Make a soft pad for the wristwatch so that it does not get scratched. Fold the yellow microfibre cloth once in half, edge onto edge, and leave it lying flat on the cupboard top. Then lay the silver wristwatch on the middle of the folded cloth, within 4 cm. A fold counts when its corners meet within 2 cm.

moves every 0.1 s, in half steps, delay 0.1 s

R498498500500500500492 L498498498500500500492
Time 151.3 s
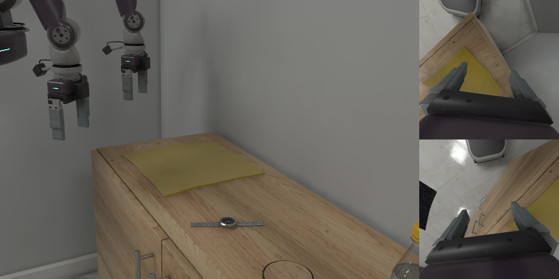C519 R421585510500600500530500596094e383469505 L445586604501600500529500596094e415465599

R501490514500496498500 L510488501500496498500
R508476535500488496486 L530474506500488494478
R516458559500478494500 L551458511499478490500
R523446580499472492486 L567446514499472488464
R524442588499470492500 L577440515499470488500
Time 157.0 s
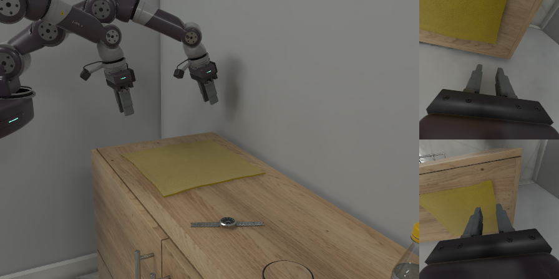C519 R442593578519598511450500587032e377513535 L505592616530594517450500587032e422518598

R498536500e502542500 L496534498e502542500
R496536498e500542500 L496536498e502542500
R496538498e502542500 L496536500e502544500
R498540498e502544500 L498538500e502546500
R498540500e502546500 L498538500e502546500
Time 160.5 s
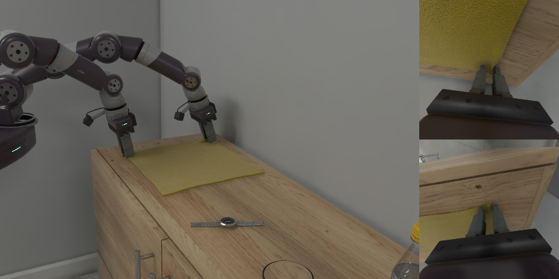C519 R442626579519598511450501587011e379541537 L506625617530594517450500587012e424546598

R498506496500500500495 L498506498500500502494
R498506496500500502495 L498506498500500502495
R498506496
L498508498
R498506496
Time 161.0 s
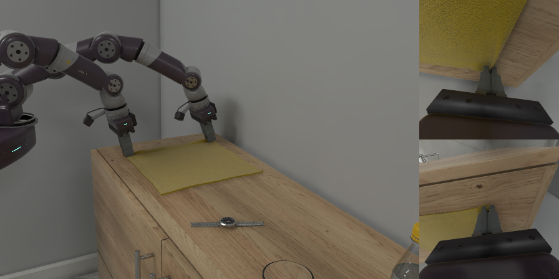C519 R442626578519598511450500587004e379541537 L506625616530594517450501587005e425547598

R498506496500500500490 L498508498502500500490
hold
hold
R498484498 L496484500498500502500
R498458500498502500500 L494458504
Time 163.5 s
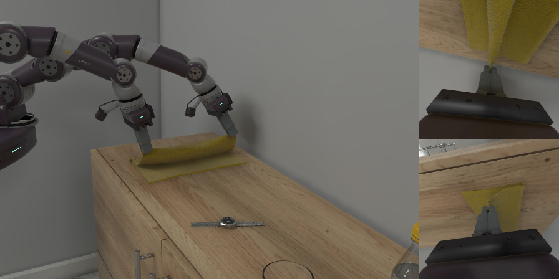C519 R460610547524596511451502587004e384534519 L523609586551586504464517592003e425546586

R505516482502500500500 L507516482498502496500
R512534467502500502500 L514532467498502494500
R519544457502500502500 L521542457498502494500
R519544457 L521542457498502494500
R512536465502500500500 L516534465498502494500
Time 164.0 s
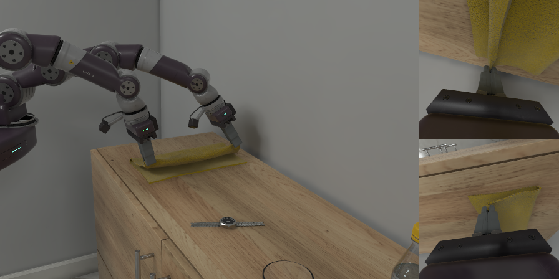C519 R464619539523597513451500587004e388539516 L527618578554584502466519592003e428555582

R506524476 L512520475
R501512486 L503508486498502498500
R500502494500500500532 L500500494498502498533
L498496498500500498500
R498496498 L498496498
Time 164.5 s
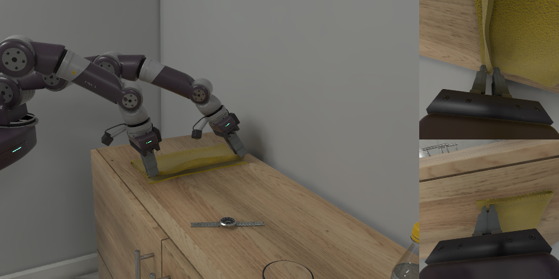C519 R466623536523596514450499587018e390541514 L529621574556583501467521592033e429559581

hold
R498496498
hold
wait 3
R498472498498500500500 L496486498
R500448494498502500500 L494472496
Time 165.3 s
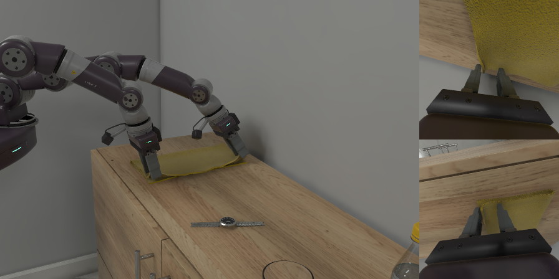C519 R466622536522597513450499587036e390541514 L530621574556583501467521592036e429559580

R507440486504512500500 L492456497
R514448477512524503504 L490448499500500502500
R520464475518536503500 L480450503
R520484475520544503500 L468460504500500504500
R522490473522550503500 L453468507500498506500
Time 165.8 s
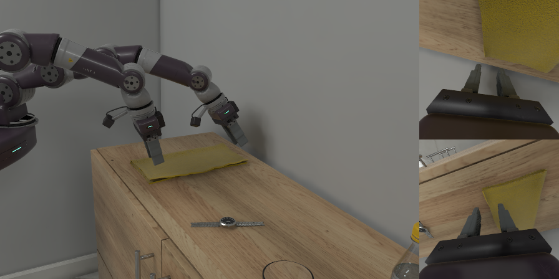C519 R469610532523596516466492594040e389537511 L528611574556583501467521592036e427552581

R524490469524550504504 L447476509499498508500
R524492467524550504500 L443482510501498510500
R526492468524550504500 L443484510501498510500
R526492468522550503500 L443484510499498508500
R526492466522550503505 L443484510499498508500
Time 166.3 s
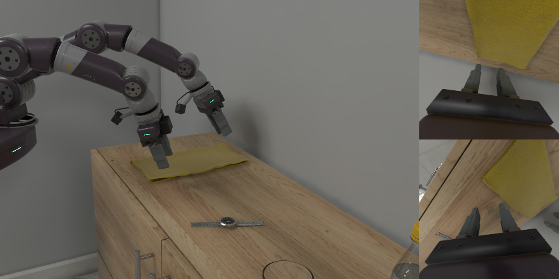C519 R476608524529592525513471595044e392539504 L514605577550587502464518592036e419536582

R526494468522550503500 L443484508499498510500
R526494468522550503500 L443484508499498510500
R526496466522550503500 L443486510499498510500
R528496466524550502504 L443488510499498508500
R526498466524550504500 L443486510499500508500
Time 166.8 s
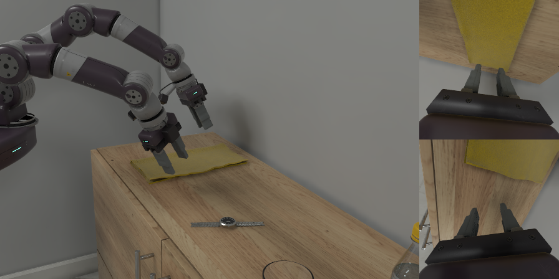C519 R484607515538588527555455570049e394542499 L500601580543590502461516591036e410525584

R526498468522548503500 L445486510499500510500
R526498468524548502500 L445488510499498510500
R526500470526548502500 L443490510499498510500
R526500470530546500500 L443488510499498508500
R524500469532544498503 L443488510499498508500
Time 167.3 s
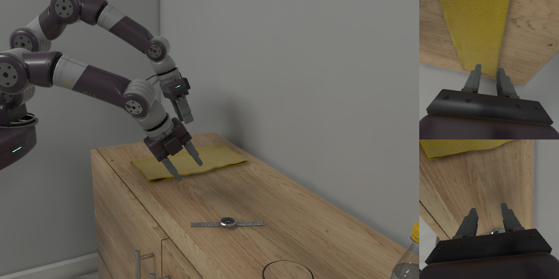C519 R492607506548583528580445525053e396546494 L485598583537593502459514590036e400516586

R524500469534544498500 L443490510499498510500
R526500472534544498504 L443490510499498510500
R526500472532542498500 L443490510499498508500
R526500470532542498500 L443490510499498508500
R524502469534544498500 L443490510499498510500
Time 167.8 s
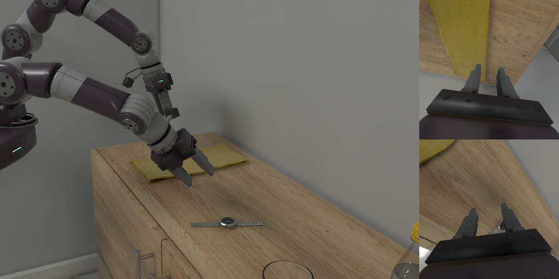C519 R500607498561574530579445474053e397550489 L470596586530595502457512589036e390510587

R524502469534544498500 L443490510499498510500
R524502469532544498500 L443490510499498510500
R526502468532544498500 L443490510499498508500
R526502468532544498500 L445492510499498508500
R524504467532542498503 L445492510499498510500
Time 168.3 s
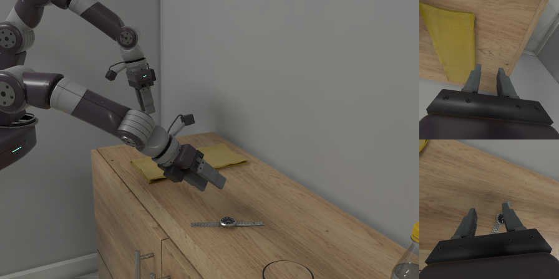C519 R507608489573564524558461429057e399554486 L455594589523597502454509589036e380505589

R524504467534544498500 L443492510499498510500
R524504469532544498500 L443492510499498508500
R522502471530540498500 L447492511499498508500
R518502475526536498500 L453492509499500508500
R513502479520528497500 L463494508500500506500
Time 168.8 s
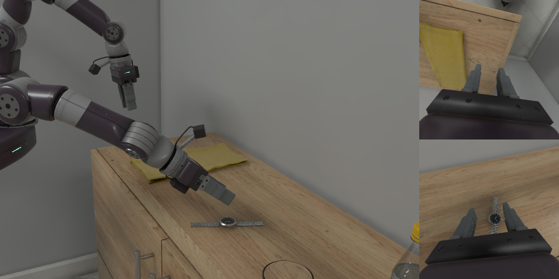C519 R514610481581558512523488404060e401561485 L440592592516599501452506588036e370503590

R511502487516520499500 L474494506500498504500
R505498492508512499500 L484498503
L494498500500500502500
L496498500
hold
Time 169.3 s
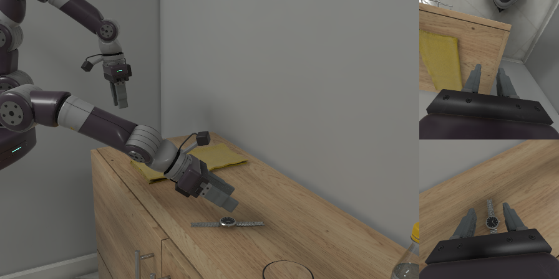C519 R517611477583556506507500400060e402564485 L435591593512599501452505587036e366502590

hold
hold
L500498500
L500498502
R498498502
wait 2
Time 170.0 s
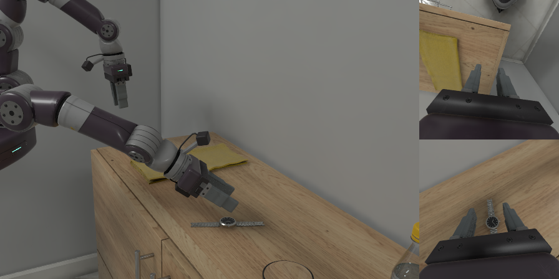C519 R517611477583556506507499400060e402564486 L435591594512599501452505587036e366502590

hold
R496518498
R496540498502500502500
R496552498
R498550498
R496538500
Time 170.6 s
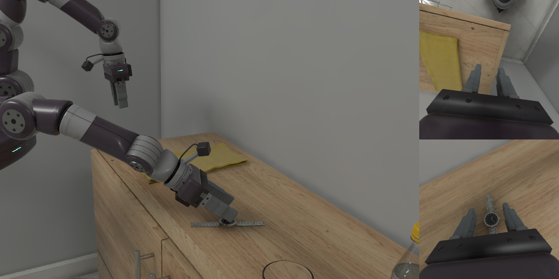C519 R517620477582557506507500400060e403571485 L435591594512599501452505587036e366502590

R496522500
R496510500
R496506500500500500460
R496506500500500502460
R496506500500500502460
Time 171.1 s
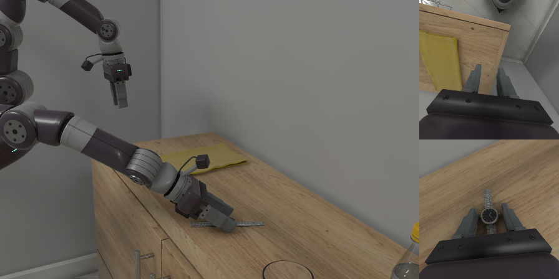C519 R517624477583556506507500400040e403573485 L434591594512599501452505587036e366502590

hold
hold
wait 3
R498486500
R498464500
R498430500
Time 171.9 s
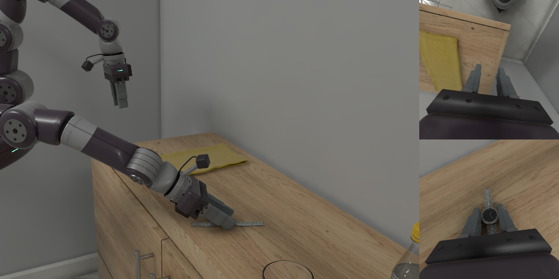C519 R517623477582557506507500400038e403573485 L435591594512599501452505587036e366502590

R494414506
R490410529500496500500
R484422559500488502500
R478452587498482504500
R475480607498478506500
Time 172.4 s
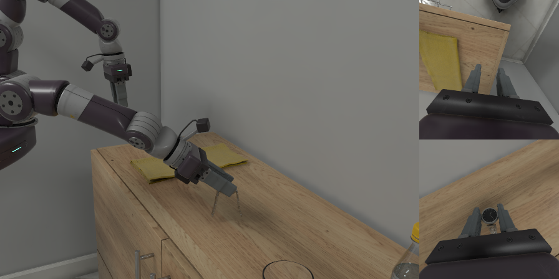C519 R516603484582557509511500401038e401557488 L435591594512599501452505587036e366502590

R473496612500478506500
R473498614500478504500
R473498614500476504500
R471500612500476506500
R471500612500478506500
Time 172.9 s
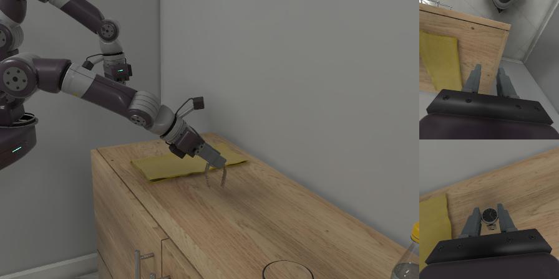C519 R510601514576561524531499405038e399548499 L435591594512599501452505587036e366502590

R473500610500478504500
R475502613498476504500
R475502611498476504500
R473504610498478504500
R473504608498478504500
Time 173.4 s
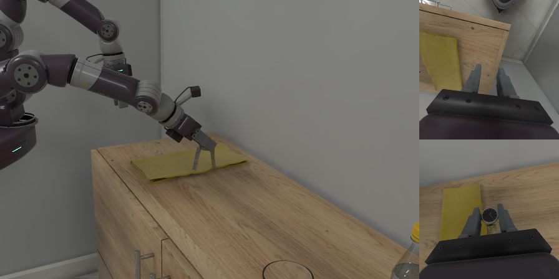C519 R503602545565565538551500414038e398550512 L435591594512599501452505587036e366502590

R474504599498480504500
R478502585500482504500
R484500565500486502500
R487500547500490500500
R492498526
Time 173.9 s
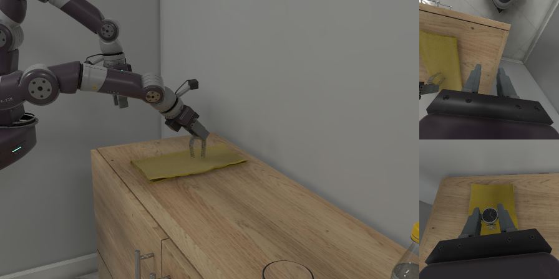C519 R497604572555569548565500424038e399562523 L435591594512599501452505587036e366502590

hold
hold
hold
hold
hold
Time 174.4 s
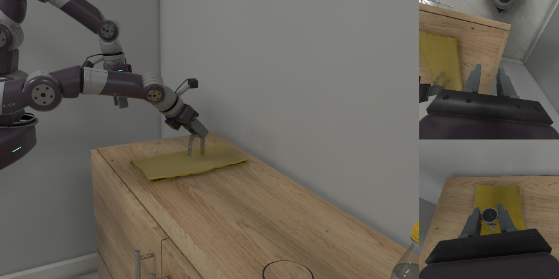C519 R497604574555568549566500425038e400563524 L435591594512599501452505587036e366502590

hold
R496496496
hold
hold
hold
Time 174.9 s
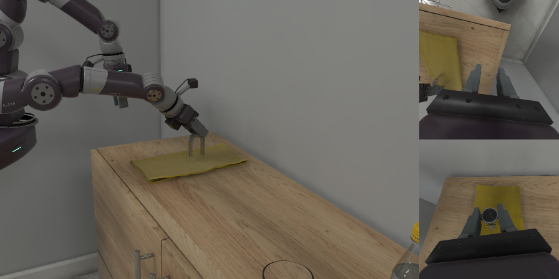C519 R497604574555568548566500425038e399563524 L435591594512599501452505587036e366502590

hold
R477502482496498506500
R454508463489498511500
R437510448485500517500
R430512439481500521500
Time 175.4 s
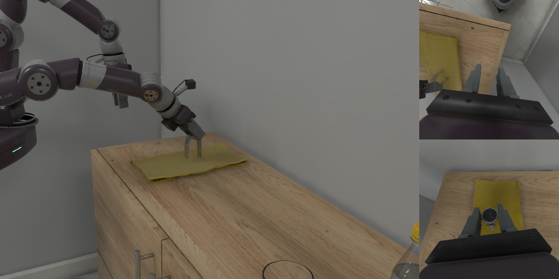C519 R493605570552572546567500426038e397554522 L435591594512599501452505587036e366502590

R428514437478498525500
R430516439478498525500
R441514446481500521500
R456510461485500515500
R485510487491500509500
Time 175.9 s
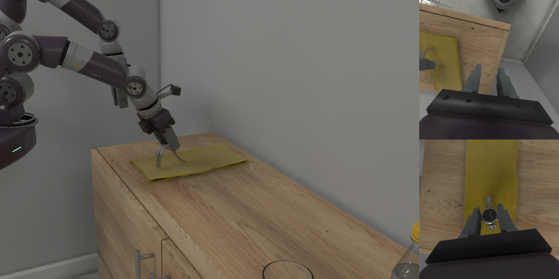C519 R475610555536587533567500426038e391538518 L435591594512599501452505587036e366502590

R513512513
R532514530
R540516537502500498500
R542516539507500492500
R540518537511500487500
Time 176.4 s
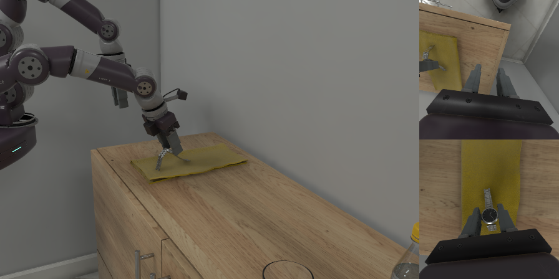C519 R479613559532590529567500426038e396549521 L435591594512599501452505587036e366502590

R532518532517500481500
R524518526524500477500
R517514517526500474500
R511512511526500472500
R506512504524502473500
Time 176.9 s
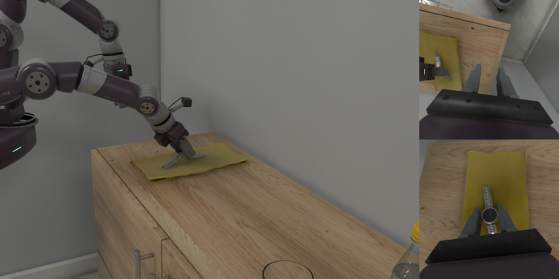C519 R488619567548575545568501427038e397554521 L435591594512599501452505587036e366502590

R504514500522502475500
R502512498517502479500
R502506496513502485500
hold
R498502498
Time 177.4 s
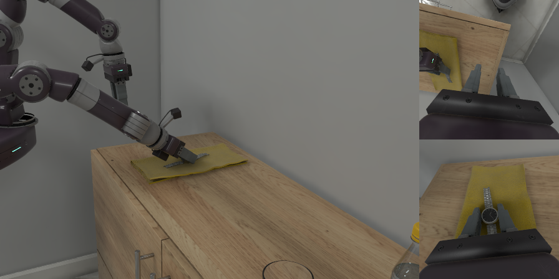C519 R490622568561557555567500426038e395557519 L435591594512599501452505587036e366502590

R498504498500500500500
R498502498
hold
hold
hold
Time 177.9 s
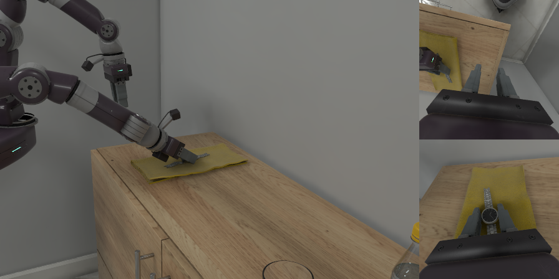C519 R490622568561556556567501426038e395558519 L435591594512599501452505587036e367502590

hold
hold
hold
hold
hold
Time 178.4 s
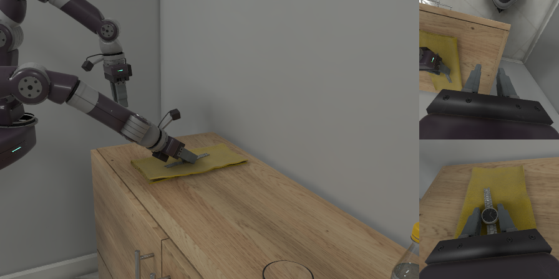C519 R490622568561556556567501426038e395558519 L435591594512599501452505587036e367502590

hold
R498502498498500500518
hold
R498502498500500500500
hold
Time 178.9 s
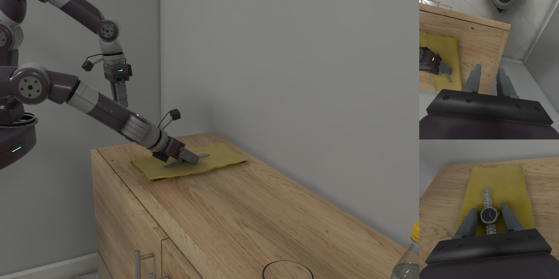C519 R490622568561556556567500426056e395558519 L435591594512599501452505587036e367502590

R496492498
R496474498
R492448497
R482418495
R467408488
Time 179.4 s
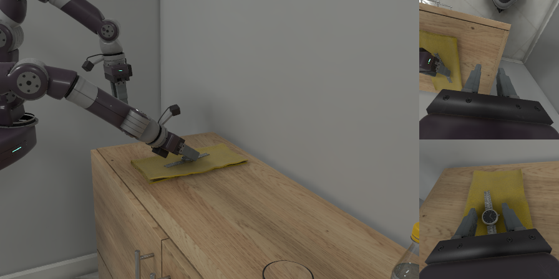C519 R489617568561556556567500426056e394554518 L435591594512599501452505587036e366502590

R447416479
R434432472
R432442472
R439454476
R453464481
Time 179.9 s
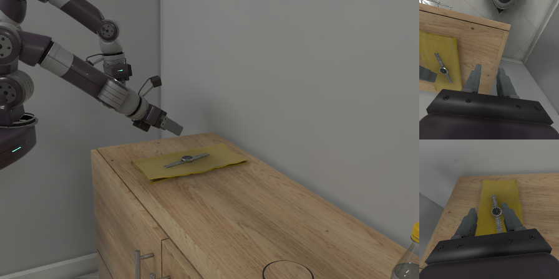C519 R476596562562555556567500426056e381532514 L435591594512599501452505587036e366502590

R467476488
R482488493
hold
hold
R498498500
